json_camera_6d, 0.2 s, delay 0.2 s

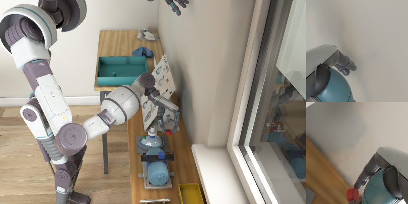R 77 132 1626, 0 100 1, 100 0 1, 12, tips 21 35 153, 24 79 155, 9 55 82. L 136 -451 1624, 77 62 14, -29 55 -79, 119, tips 21 13 152, 30 -130 154, 6 -130 154. Camera 1131, 4 -84 -54
{"right": {"position": [0.077, 0.132, 1.626], "rotation": [-0.007, -0.011, 1.000, 1.000, -0.003, 0.006], "gripper": 0.012, "thumb": [0.021, 0.035, 0.153], "index": [0.024, 0.079, 0.155], "middle": [0.009, 0.055, 0.082]}, "left": {"position": [0.136, -0.451, 1.624], "rotation": [0.564, -0.565, -0.602, -0.293, 0.545, -0.786], "gripper": 0.119, "thumb": [0.021, 0.013, 0.152], "index": [0.030, -0.130, 0.154], "middle": [0.006, -0.130, 0.154]}}

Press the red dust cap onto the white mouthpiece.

{"right": {"position": [0.011, 0.095, 1.667], "rotation": [-0.154, -0.010, 0.988, 0.984, -0.095, 0.153], "gripper": 0.000, "thumb": [0.022, 0.041, 0.152], "index": [0.024, 0.073, 0.154], "middle": [0.009, 0.055, 0.082]}, "left": {"position": [0.136, -0.452, 1.624], "rotation": [0.564, -0.565, -0.602, -0.292, 0.545, -0.786], "gripper": 0.119, "thumb": [0.021, 0.013, 0.152], "index": [0.030, -0.130, 0.154], "middle": [0.006, -0.130, 0.154]}}
